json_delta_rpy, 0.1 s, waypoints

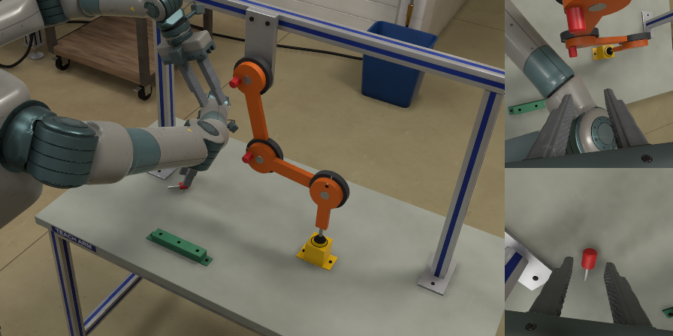R 686 -76 45, -24 24 -94, -71 -70 0, 44. L 543 -257 456, 13 -42 -90, 0 -91 42, 44. Camera -594 -971 1299, 70 37 -61, 49 -87 4

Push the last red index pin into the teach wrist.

{"right": {"position": {"x": 0.0, "y": 0.0, "z": -24.7}, "rotation": {"roll": 0.0, "pitch": -0.2, "yaw": 0.4}}, "left": {"position": {"x": -0.1, "y": -0.3, "z": 0.0}, "rotation": {"roll": 0.2, "pitch": -0.5, "yaw": 0.4}}}
